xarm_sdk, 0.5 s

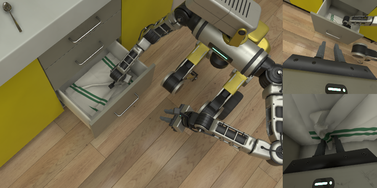R 228 -399 170, -50 -11 -86, 21 -98 0, 28. L 398 -12 560, 14 -70 -70, -98 -20 0, 28. Camera 829 137 1765, -33 -22 -92, -68 73 6
right.set_servo_cartesian([227.7, -398.7, 169.6, 179.7, 31.1, 12.0])
right.set_gripper_position(219)
left.set_servo_cartesian([398.5, -12.0, 560.1, -180.0, -45.5, -78.5])
left.set_gripper_position(215)

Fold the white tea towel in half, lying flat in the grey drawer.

right.set_servo_cartesian([229.0, -403.3, 172.7, 179.8, 31.1, 12.0])
